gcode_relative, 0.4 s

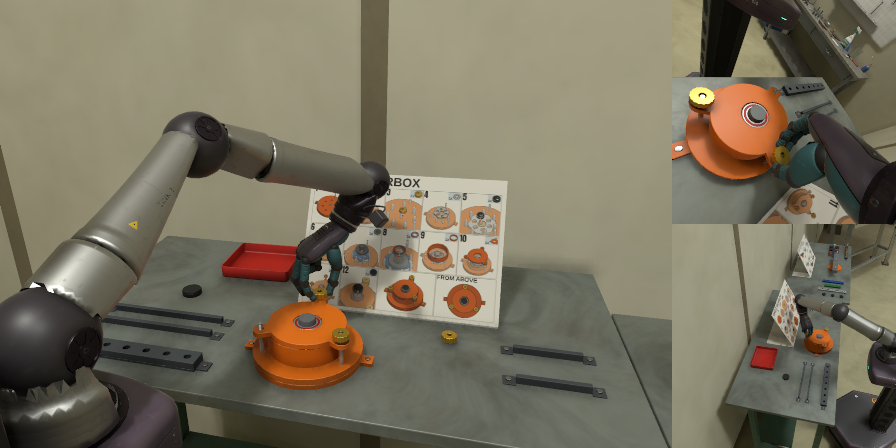R 560 -133 89, 0 -1 -100, -62 79 0, 22, tips 13 27 124, 24 63 125, 7 65 125, -10 40 60, -21 40 54. Base. Camera -298 -445 586, 89 29 -36, 30 -95 -1

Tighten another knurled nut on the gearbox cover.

G91 G1 X0.2 Y-0.2 Z0.4 A0.2 B0.1 C-47.9 S6.3
M100 (thumb) 0.7 3.4 -1.4
M100 (index) 0.3 -1.1 0.3
M100 (middle) -0.6 -2.0 -0.9
M100 (ring) 0.1 0.8 -1.5
M100 (little) -1.1 0.8 -2.6
